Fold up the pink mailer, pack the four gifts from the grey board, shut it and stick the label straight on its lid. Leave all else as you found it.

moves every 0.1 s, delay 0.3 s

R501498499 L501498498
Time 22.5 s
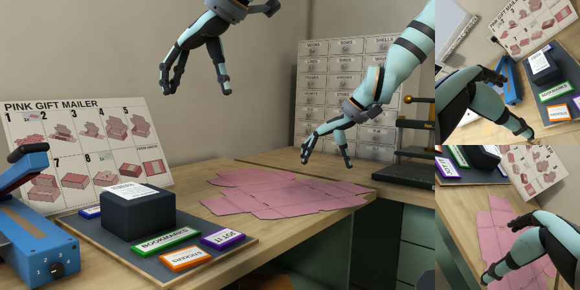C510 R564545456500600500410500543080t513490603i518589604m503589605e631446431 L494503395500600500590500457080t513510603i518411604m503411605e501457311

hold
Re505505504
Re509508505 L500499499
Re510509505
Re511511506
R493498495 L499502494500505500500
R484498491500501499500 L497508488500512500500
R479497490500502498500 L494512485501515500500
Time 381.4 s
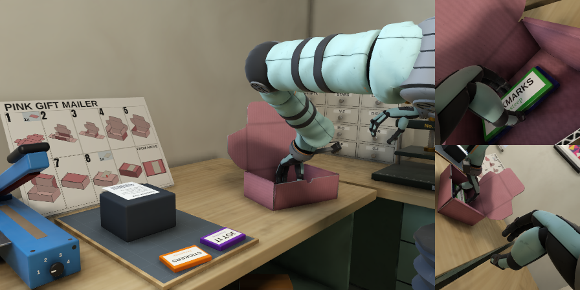C510 R623539517462590522411458517035t513515605i518563606m504563605e719477476 L553573496500600500549500413039t513488604i517436605m504435605e526493421

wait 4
Lt501482497i500513498m500506499
Lt500492499i500505499m500503499
Lt500501500i500499500m500499500
Lt500501500
Lt500501500i500498500m500498500
Lt500502500i500498500m500498500
Lt500504500i500495500m500495500
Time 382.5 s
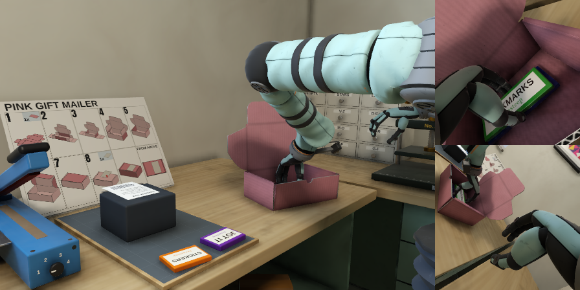C510 R623539517462590522411458517035t513515605i518563606m504563605e719477476 L553573496500600500549500413044t512490604i518434605m504433605e526493422

Lt500505500i500494500m500495500
Lt500503500
Lt500501500
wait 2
L499498499t500499500
L500497499
L500495499
L499490499
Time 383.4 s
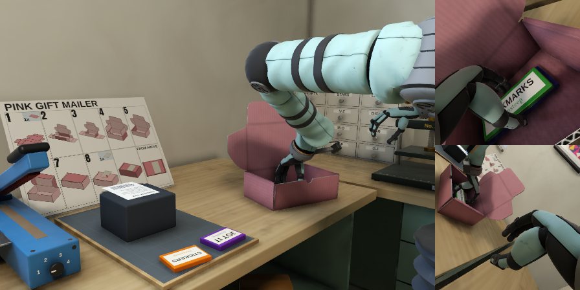C510 R623539517462590522411458517035t513515605i518563606m504563605e719477476 L552573496500600500549500413053t512494604i518428605m504428605e526493422

L499483499
L499473499
L499465498
L497463495
L494465491
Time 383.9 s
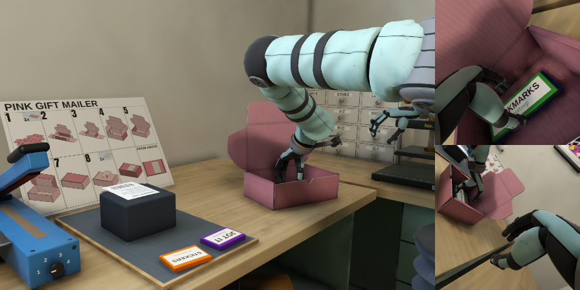C510 R623539517462590522411458517035t513515605i518563606m504563605e719477476 L552565497500600500549500413053t512493604i518428605m504428605e525488420

L495477492
L497491496
hold
hold
L492499484500499500500t500501500i500499500m500498500e493495492
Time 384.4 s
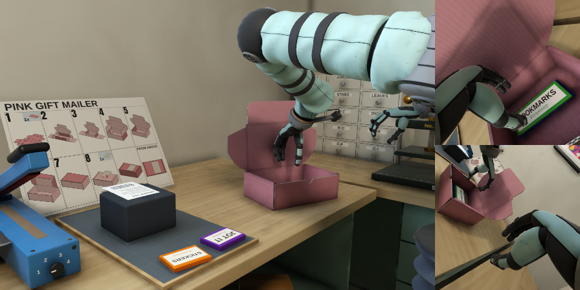C510 R623539517462590522411458517035t513515605i518563606m504563605e719477476 L550552494500600500549500413053t512493604i518428605m504428605e522480416

L485499469500497500500t500506500i500494500m500494500
L482497465500496500500m500494500
L481497465500496500500
L481498466500496500500
L480499467499496500500
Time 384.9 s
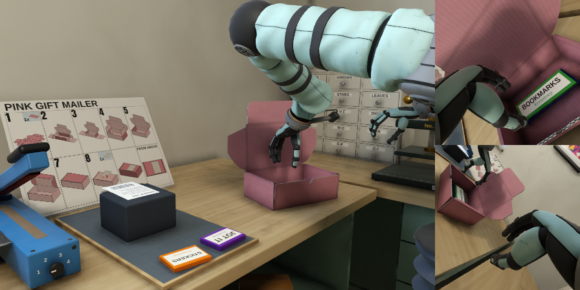C510 R623539517462590522411458517035t513515605i518563606m504563605e719477476 L545552484499600501552501414061t512497604i518424605m504424605e516476409

L480499465499496499500
L481499465499496500500
L481499465499495500500
L480499466500495500500e488496470
L478502466500496500500e489498468
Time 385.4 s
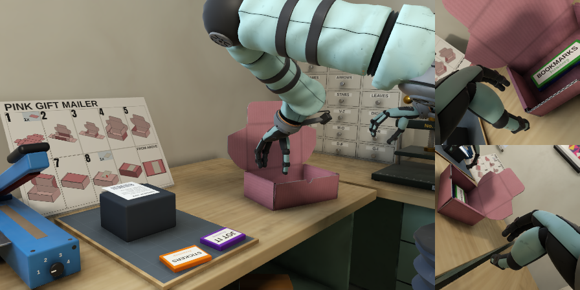C510 R623539517462590522411458517035t513515605i518563606m504563605e720477476 L534551466500600501558501419064t512499604i518422605m504422605e506474393

L476505466499496500500
L477507467499495500500
L478507467500495500500
L478507465499496500500
L478507464499496500500
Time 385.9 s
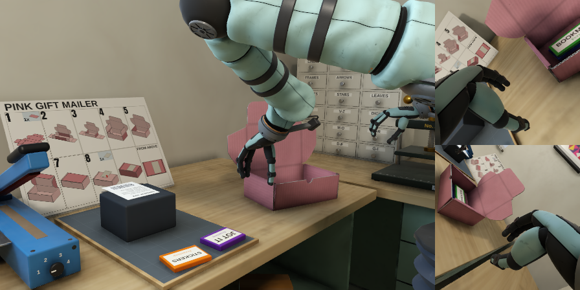C510 R623539517462590522411458517035t513515605i518563606m504563605e719477476 L522553447500600501565501424064t512499604i518422605m504422605e500474374

L478507464500495500500
L479508467500495500500
L483512474500496500500
L489516481
L490518484499498500500
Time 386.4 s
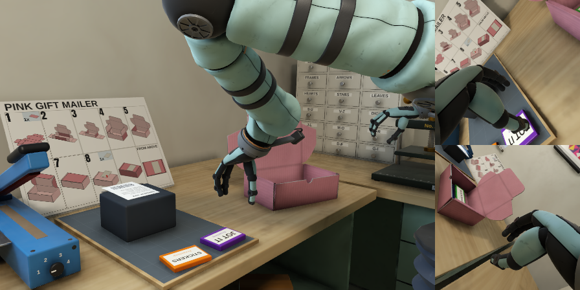C510 R623539517462590522411458517035t513515605i518563606m504563605e719477476 L510558428500600501571500430064t512499604i518422605m504422605e499477353

L490517484499497500500
L494510489
hold
hold
hold
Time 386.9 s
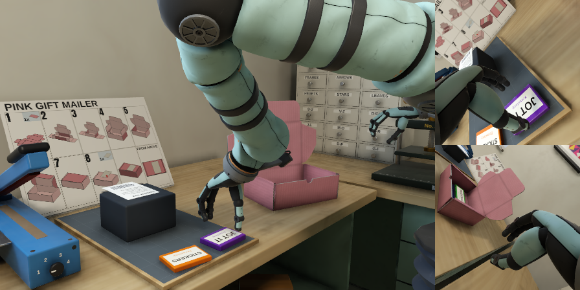C510 R623539517462590522411459517035t513515605i518563606m504563605e719477476 L504567420500600500574500433064t512499604i518422605m504422605e499479347

hold
hold
L501499500
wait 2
L503508499
L504516499
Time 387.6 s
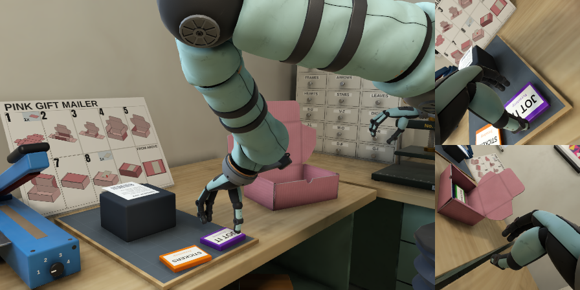C510 R623539517462590522411458517035t513515605i518563606m504563605e719477476 L504567420500600500574500433064t512499604i518422605m504422605e499480348

L503512499e498504511
hold
hold
hold
hold
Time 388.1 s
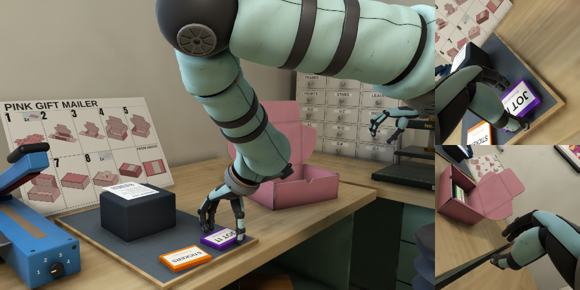C510 R623539517462590522411459517035t513515605i518563606m504563605e719477476 L506573420500600500574500433064t512499604i518422605m504422605e498482351

hold
hold
L500500499
L500501499
hold
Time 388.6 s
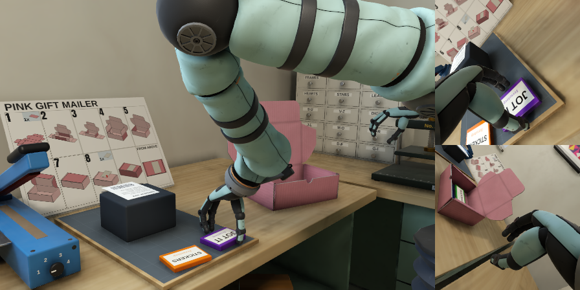C510 R623539517462590522411458517035t513515605i518563606m504563605e719477476 L506572420500600500574500433064t512499604i518422605m504422605e498481351

L501500499
L501500499
L500500499
L501500499
L501500499
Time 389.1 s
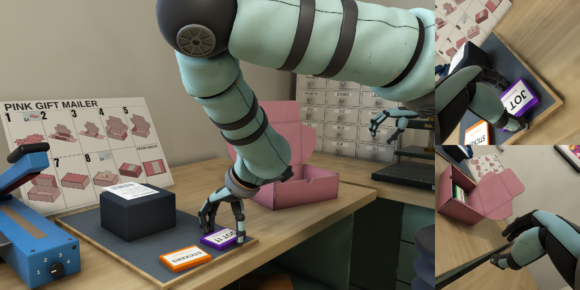C510 R623539517462590522411458517035t513515605i518563606m504563605e719477476 L506573420500600500574500433064t512499604i518422605m504422605e498482352

L500500499
L500500500
L500500500
L500499499
hold
Lm500499501
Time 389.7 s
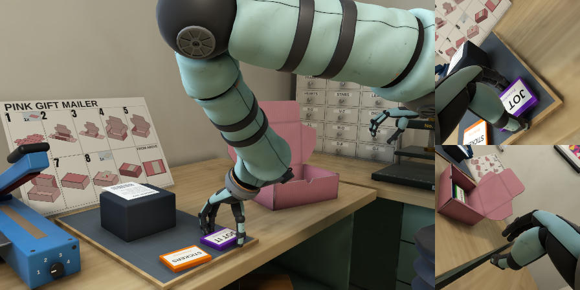C510 R623539517462590522411458517035t513515605i518563606m504563605e719477476 L506574420500600500574500433064t512499604i518422605m504422605e498482352

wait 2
Lm499498500
L500499500t501494500i500505500m500504500
Lm500505500
Lt500494500i500505500
L500499499t500494500i500505500m500505500
Lt500495500i500505500m500505500
Lt500499500i500501500m500505500
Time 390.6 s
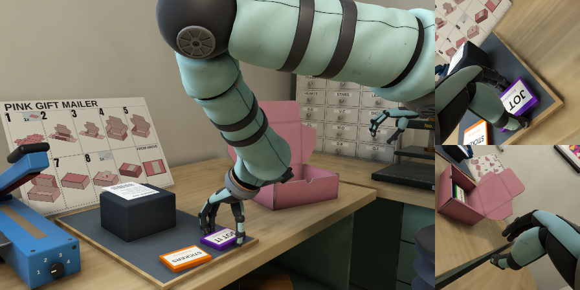C510 R623539517462590522411459517035t513515605i518563606m504563605e719477476 L505574420500600500574500433057t513495604i518426605m503424605e498482352

Lm500505500
Lm500505500
Lt500496500i500503500m500501500
Lt501487500i500508500m500503500
Lt501479498i500513499m500505499
Lt501478497i500514499m500507499
Lt501478497m500508499
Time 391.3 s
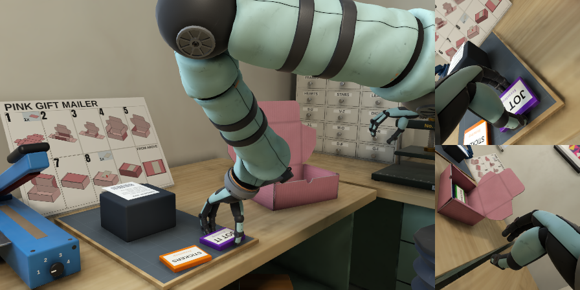C510 R623539517462590522411458517035t513515605i518563606m504563605e719477476 L505574420500600500574500433051t513492604i518429605m504428606e498482352

Li499515499
hold
Li499515498
hold
L500497499
L500493499
L502489503501501500500
L505486509
L507484513500502500500
L508482514500503500500
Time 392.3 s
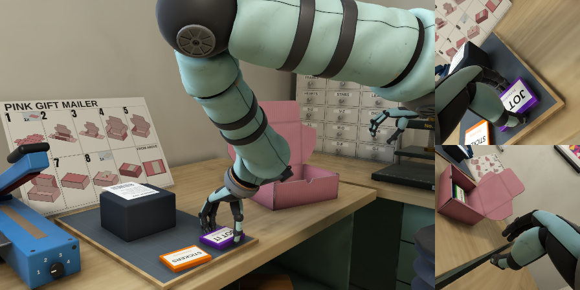C510 R623539517462590522411459517035t513515605i518563606m504563605e719477476 L505572420500600500574500433050t513491605i518429605m503429605e498481351

L510482517500503500500
L514482522500503500500
L518483526500504500500
L519483528500505500500
L518483528500505500500e503492529
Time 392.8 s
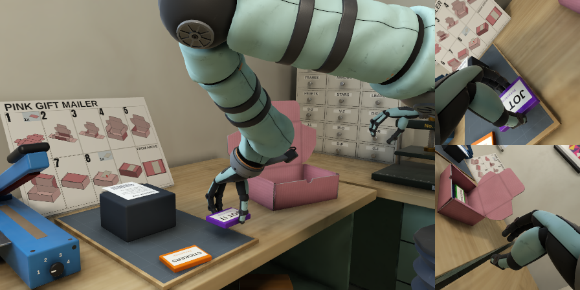C510 R623539517462590522411459517035t513515605i518563606m504563605e719477476 L510564429500600500571500429050t513491605i518429605m503429605e498478357

L518483528501504500500e505490530
L520482527501504500500
L522481526501505500500
L522484527500505500500
L520492530500504500500
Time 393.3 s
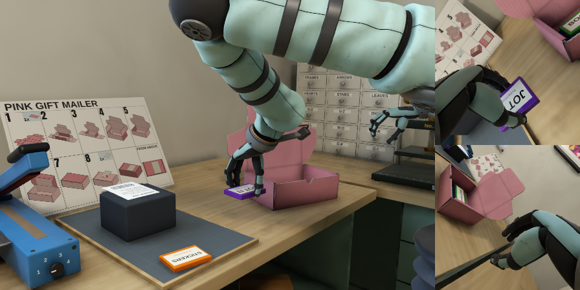C510 R623539517462590522411459517035t513515605i518563606m504563605e719477476 L520555445500600500565500424049t513491605i518429605m503429606e500474373

L519498532501503500500
L519500533501503500500
L518500533501504500500
L518499532501504500500e516502532
L518498532501504500500
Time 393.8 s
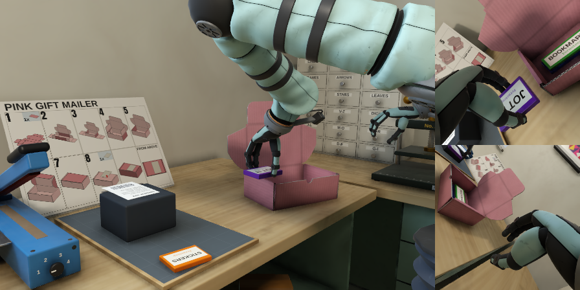C510 R623539517462590522411459517035t513515605i518563606m504563605e719477476 L531550462500600500559500419049t513491605i518430605m503429606e505473391

L519497532501504500500
L519497532501503500500
L518498533501503500500
L520501531501503500500
L525506525501502500500
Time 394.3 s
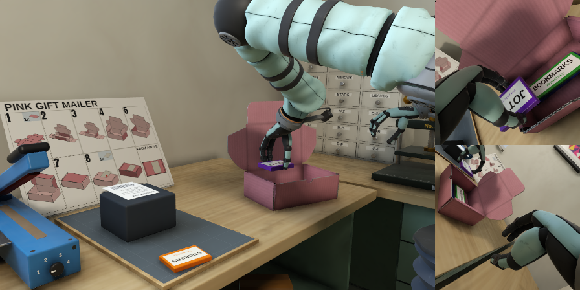C510 R623539517462590522411458517035t513515605i518563606m504563605e719477476 L542550481500600500553500415049t513491605i518430605m503429606e515475407

L529508521501502500500
L530508520
L524505515
L512501506
L502499500
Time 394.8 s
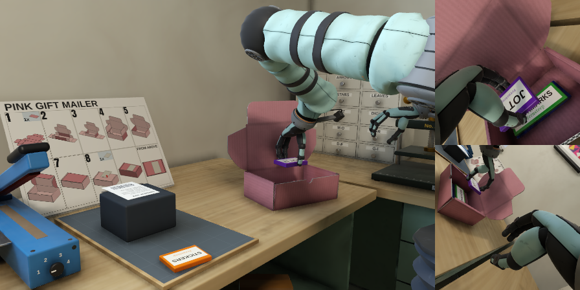C510 R623539517462590522411458517035t513515605i518563606m504563605e719477476 L556553497500600500549500413049t513491605i518430605m503429606e528481421

hold
hold
hold
hold
hold
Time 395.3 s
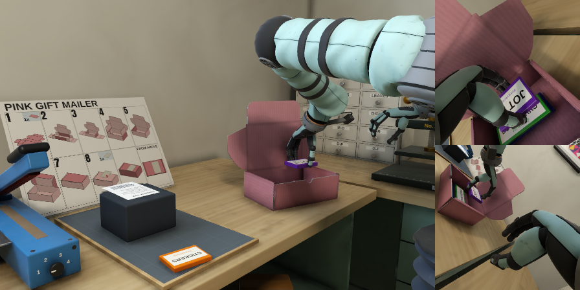C510 R623539517462590522411458517035t513515605i518563606m504563605e719477476 L561554500500600501549501413049t513491605i517430605m503429606e530482423

L499499498
hold
hold
hold
L501507497e503503503
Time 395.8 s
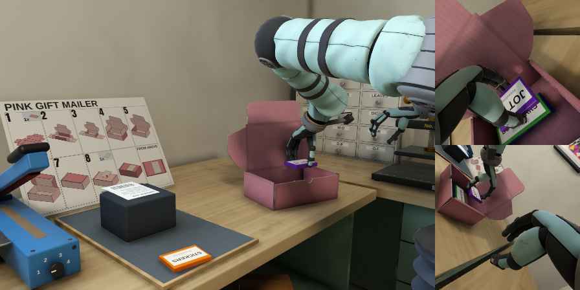C510 R623539517462590522411458517035t513515605i518563606m504563605e719477476 L561555500500600501549501413049t513491605i517430605m503429606e530482423

L501516497
L501519497
L501519497500500500500
L500519498
L500518498
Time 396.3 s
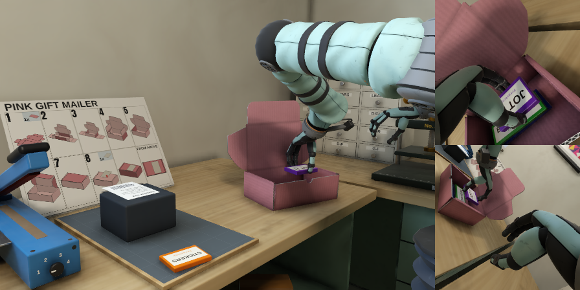C510 R623539517462590522411458517035t513515605i518563606m504563605e719477476 L561561500500600501549501413049t513491605i517430605m503429606e531485425

L500510498
hold
hold
hold
hold
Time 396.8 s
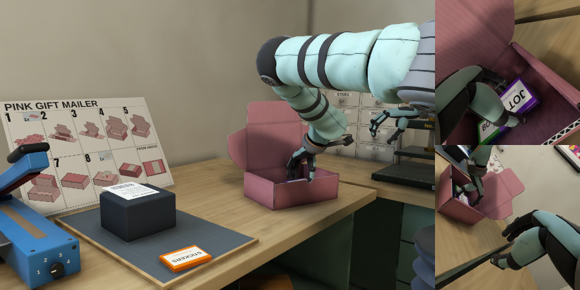C510 R623539517462590522411458517035t513515605i518563606m504563605e719477476 L561569499500600501549501413049t513491605i517430605m503429606e531490426

L499499499
L499500499
L500500499
L500500499
L500501498
L500501498
hold
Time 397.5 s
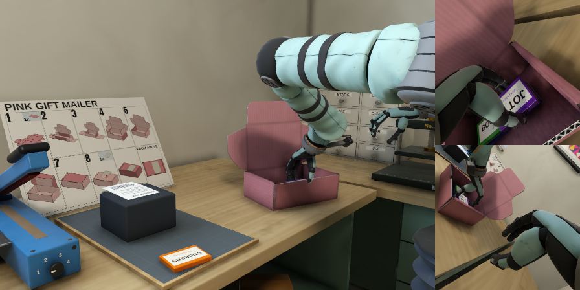C510 R623539517462590522411458517035t513515605i518563606m504563605e719477476 L561569500500600501549501413049t513491605i517430605m503429606e532491426

L499500499
hold
L500500498
L500500498
L500501498
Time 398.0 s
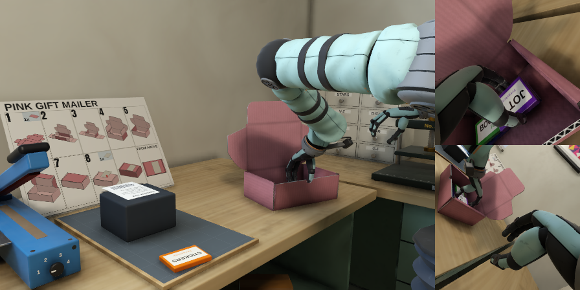C510 R623539517462590522411458517035t513515605i518563606m504563605e719477476 L561570500500600501549501413049t512491605i517430605m503429606e532491426

L500498499
hold
hold
hold
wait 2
L500499498t500489499i500507500m500504500
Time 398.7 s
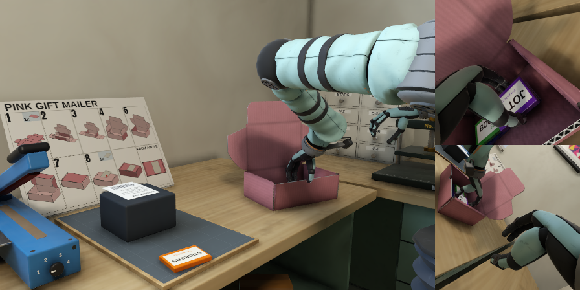C510 R623539517462590522411458517035t513515605i518563606m504563605e719477476 L561570500500600501549501413049t512491605i517430605m503429606e532491426

L500498498t499500500i500501500m500501500
L500498498t500501500i500499500m500499500
Lt500501500i500498500m500498500
Lt500501500i500498500m500497500
Lt500502500i500497500m500497500
Lt501505500i500496500m500496500
Li500497500m500498500
Lt501503500
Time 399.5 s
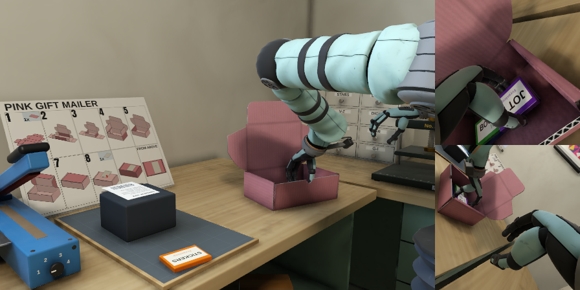C510 R623539517462590522411458517035t513515605i518563606m504563605e719477476 L561570499500600501549501413055t512494605i518427605m503426606e531491426

Lt500501500
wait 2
L500497499
hold
L500492498
L501485497
L500476498
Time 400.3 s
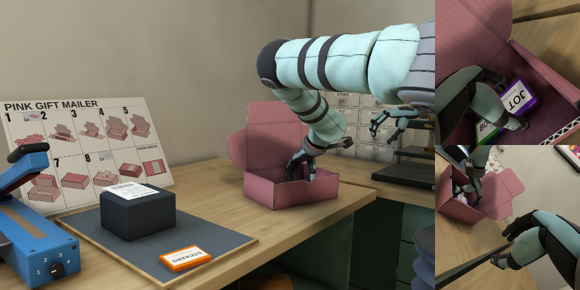C510 R623539517462590522411458517035t513515605i518563606m504563605e719477476 L561570499500600501549501413062t513498605i518424605m503424606e532491426

L498467500
L496465497
L491469491
L492478490
L496489494
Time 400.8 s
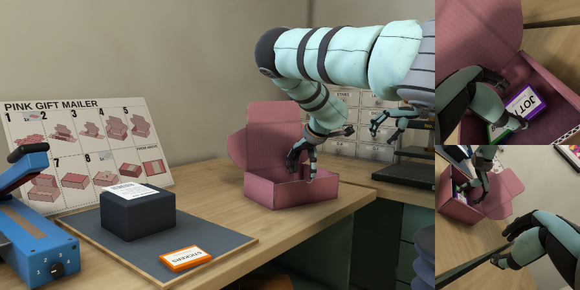C510 R623539517462590522411458517035t513515605i518563606m504563605e719477476 L561558499500600501549501413062t513498605i518424605m503424606e529483423

hold
hold
hold
L489499483t500501500i500498500m500498500
L478500468500499500500e478492479
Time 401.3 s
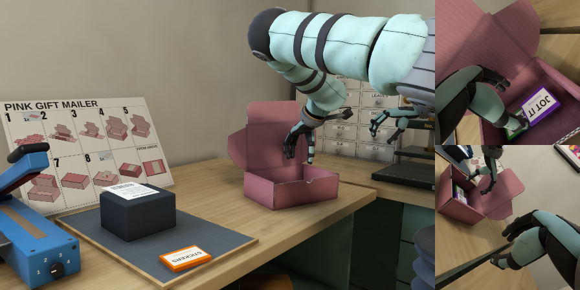C510 R623539517462590522411458517035t513515605i518563606m504563605e719477476 L559551497500600501549501413062t513498605i518424605m503424606e527479420

L473499462
L472498460499499500500
L473499461499498500500
L473499462
L473498462499499500500
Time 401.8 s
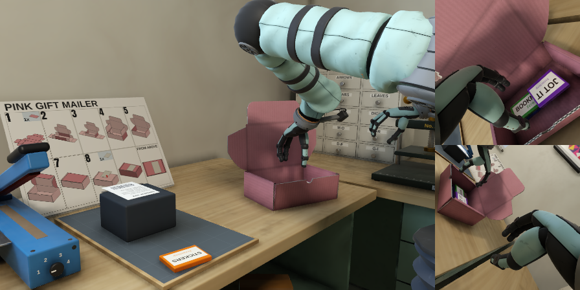C510 R623539517462590522411458517035t513515605i518563606m504563605e719477476 L549551484500600501549501413064t513499605i518422605m503422606e516475408

L472498461499499500500
L473498462499499500500
L474499463499498500500e487497462
L474503462e489499461
L473506460500498500500
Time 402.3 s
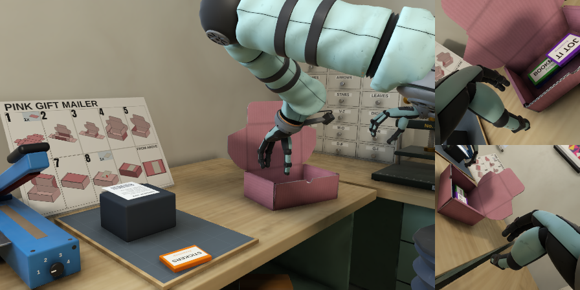C510 R623539517462590522411458517035t513515605i518563606m504563605e720477476 L534551463500600501551501414065t513499605i518422605m503422606e504474387

L472508460500497500500
L471510460
L471508460499498500500
L471507460499497500500
L472507460500497500500
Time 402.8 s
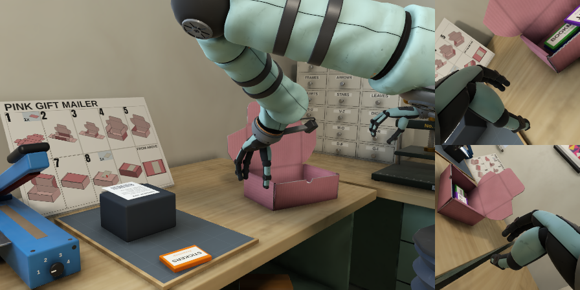C510 R623539517462590522411458517035t513515605i518563606m504563605e719477476 L519554442500600501555501416065t513499605i518422605m503422606e499476361

L473507461500498501500
L475507464
L476508467499499500500
L477509469
L478509470500499500500
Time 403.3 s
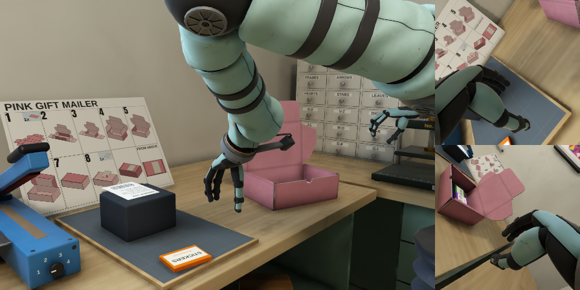C510 R623539517462590522411458517035t513515605i518563606m504563605e719477476 L503559420499600501558501419065t513499605i518422605m503422606e503477336

L478509470
L479509471500499500500
L487505482
hold
hold
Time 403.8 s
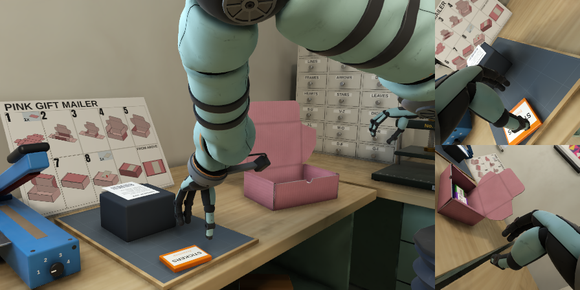C510 R623539517462590522411458517035t513515605i518563606m504563605e719477476 L491565403500600500559500419065t513499605i518422605m503422606e509477323

hold
hold
hold
L502498500
hold
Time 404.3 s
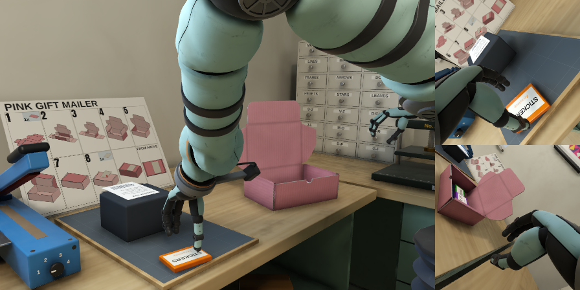C510 R623539517462590522411459517035t513515605i518563606m504563605e719477476 L488566400500600500560500420065t513499605i518422605m503422606e509476323

hold
hold
L500506499
L500513498
L501515498
L501513499
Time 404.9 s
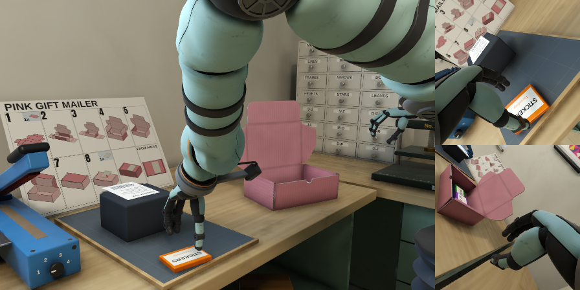C510 R623539517462590522411458517035t513515605i518563606m504563605e719477476 L489566400500600500560500420065t513499605i518422605m503422606e509477324

L500507499
hold
L501498499
hold
hold
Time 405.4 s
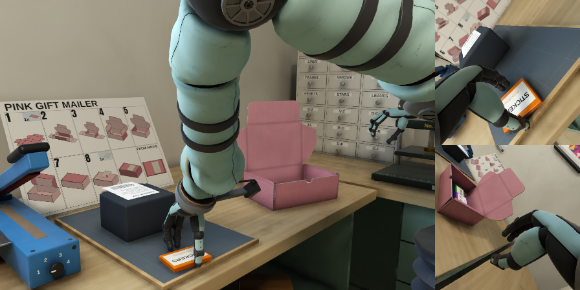C510 R622539517462590522411459517035t513515605i518563606m504563605e719477476 L488573400500600500560500420065t513499605i518422605m503422606e506478327

L501500499
L500501499
L500501499
L500501499
hold
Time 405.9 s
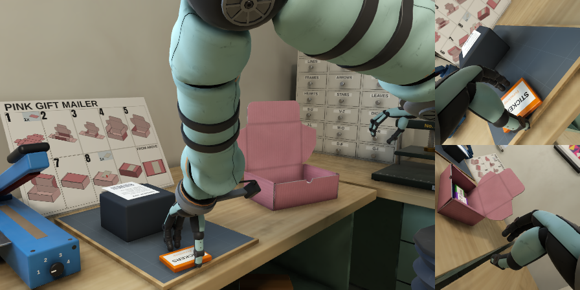C510 R623539517462590522411459517035t513515605i518563606m504563605e719477476 L489573400500600500560500420065t513499605i518422605m503422606e506478328

L500500499
L501501499
L501499499
hold
Lm500501500
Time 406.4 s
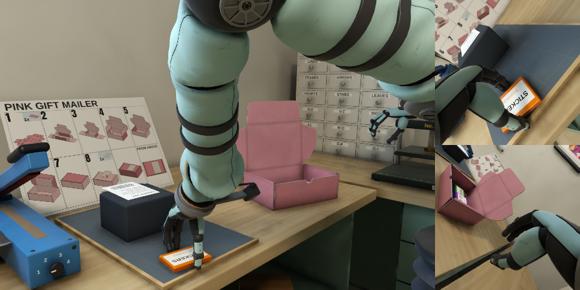C510 R623539517462590522411458517035t513515605i518563606m504563605e719477476 L488574400500600500560500420065t513499605i518422605m503422605e506478328

hold
Lm500500499
hold
Lt500498500i500502500m500503500
Lt500496500i500505500m500505500
Lt500496500
L501498499t500496500i500505500m500505500
Lt500496500i500505500m500505500
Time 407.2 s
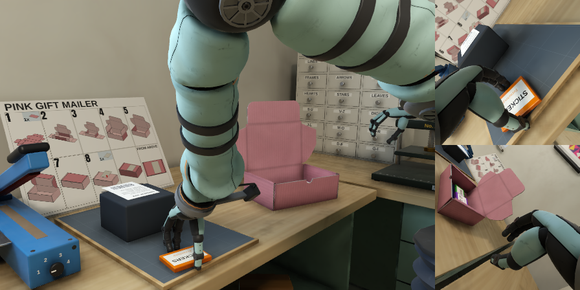C510 R623539517462590522411459517035t513515605i518563606m504563605e719477476 L488574400500600500560500420062t513498605i518424605m503423605e506478328

Lt500496500i500505500m500505500
Lt500496500i500505500m500505500
Lt500497500i500502500m500501500
Lt500488500i500506500m500502500
Lt501480498i500511499m500505499
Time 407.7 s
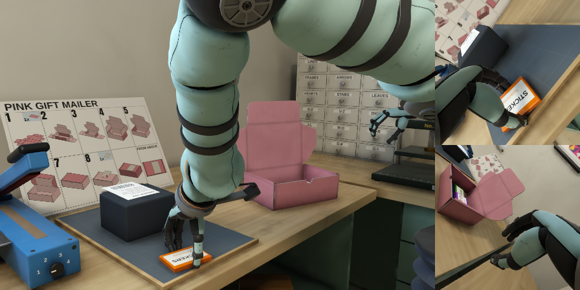C510 R623539517462590522411459517035t513515605i518563606m504563605e719477476 L488574400500600500560500420052t513495605i518430605m503430605e506478328

Lt501478498i500513499m500506499
Lt501478497i500514498m500508499
hold
L500499500i499514498
hold
hold
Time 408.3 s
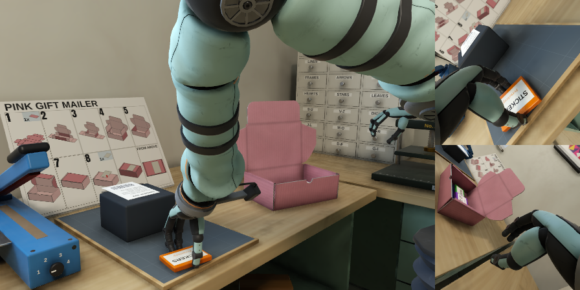C510 R623539517462590522411458517035t513515605i518563606m504563605e719477476 L489574400500600500560500420049t513492605i518431605m503430605e506478328

hold
hold
L501494499
L502489499
L502484499
L503481501
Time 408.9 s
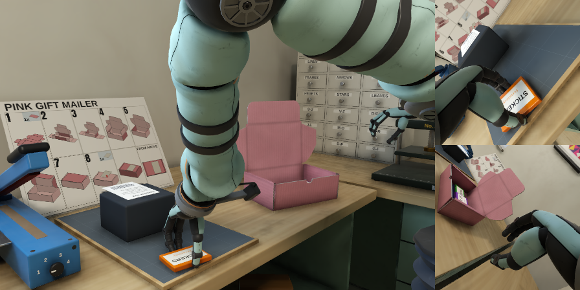C510 R623539517462590522411459517035t513515605i518563606m504563605e719477476 L489573400500600500560500420049t513492605i517431605m503430605e506478327

L510483513
L519488525
L522491530500501500500
L522492530
L523492529500501500500
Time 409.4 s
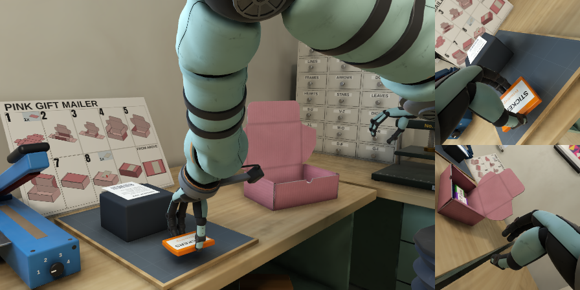C510 R623539516462590522411458517035t513515605i518563606m504563605e719477476 L492566404500600500560500420049t513492605i517431605m503430605e507477327

L523492528500502500500
L523492528
L522491528501501500500
L522489529501501500500e493498535
L522488529500502500500
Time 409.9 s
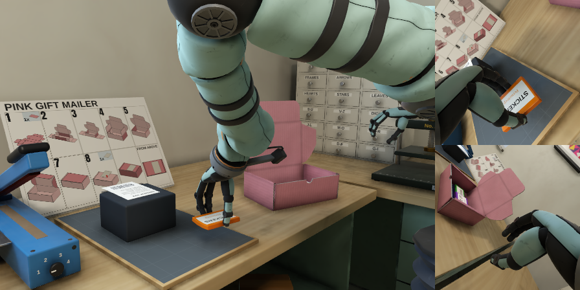C510 R623539517462590522411459517035t513515605i518563606m504563605e719477476 L504562421500600499558500418049t513492605i517431605m503430605e500479342

L522488530500502500500
L523489530501502500500
L522488530501502500500
L520488529e504495537
L520488528500502500500
